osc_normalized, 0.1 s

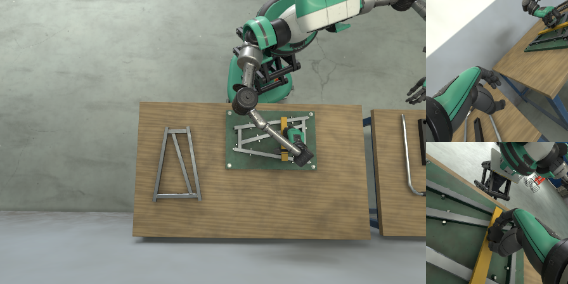R 527 -227 78, 0 -1 -100, -87 50 0, 37, tips 15 21 124, 24 73 125, 6 74 125, -10 40 63, -21 39 57. L 584 357 169, 27 -33 -91, -58 70 -42, 36, tips 15 -21 124, 23 -72 126, 6 -73 126, -10 -41 66, -21 -40 59. Base. Camera 527 -625 1200, -11 5 -99, 40 92 0

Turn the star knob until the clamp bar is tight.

[0.002, -0.002, -0.003, -0.004, -0.001, -0.311, 0.53, -0.004, -0.022, 0.015, -0.002, 0.012, 0.004, 0.003, 0.016, 0.013, 0.000, 0.000, 0.000, -0.001, 0.003, -0.007, 0.000, 0.000, 0.000, 0.000, 0.000, 0.000, 0.24, 0.000, 0.000, 0.000, 0.000, 0.000, 0.000, 0.000, 0.000, 0.000, 0.000, 0.000, 0.000, 0.000, 0.000, 0.000, 0.000, 0.000, 0.000]
